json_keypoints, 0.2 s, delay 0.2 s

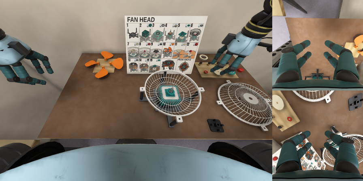R 419 -353 173, 1 -1 -100, -90 44 -1, 36, tips 19 -26 131, 19 26 131, -19 26 131, -19 -26 131. L 342 350 196, 0 0 -100, 100 0 0, 36, tips 18 26 131, 19 -26 131, -19 -26 131, -19 26 131. Base. Head 0 57. Camera 120 3 446, 54 0 -84, 0 -100 0
{"right": {"points": [417.6, -352.0, 292.8, 443.8, -365.2, 173.2, 393.8, -340.6, 172.5], "thumb": [18.5, -25.9, 131.2], "index": [18.6, 26.0, 130.8], "middle": [-18.6, 26.0, 130.9], "ring": [-18.6, -25.8, 130.9]}, "left": {"points": [342.2, 349.9, 316.1, 370.2, 350.1, 196.2, 314.4, 349.8, 196.1], "thumb": [18.3, 25.8, 131.4], "index": [18.6, -26.2, 131.1], "middle": [-18.6, -25.7, 131.4], "ring": [-18.6, 25.6, 131.2]}, "base": [0.0, 0.0, 0.000], "head": [0.001, 1.000]}

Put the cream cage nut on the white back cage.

{"right": {"points": [419.6, -354.6, 291.0, 445.8, -367.6, 171.3, 395.8, -343.0, 170.6], "index": [18.6, 26.1, 130.7], "middle": [-18.6, 26.1, 130.9], "ring": [-18.6, -26.0, 130.9]}, "left": {"points": [344.6, 347.0, 316.2, 372.3, 347.6, 196.2, 316.4, 347.3, 196.3], "thumb": [18.3, 26.0, 131.4], "index": [18.6, -26.3, 131.1], "middle": [-18.6, -25.8, 131.4], "ring": [-18.6, 25.9, 131.2]}, "base": [6.7, -7.8, 0.000], "head": [0.000, 0.999]}
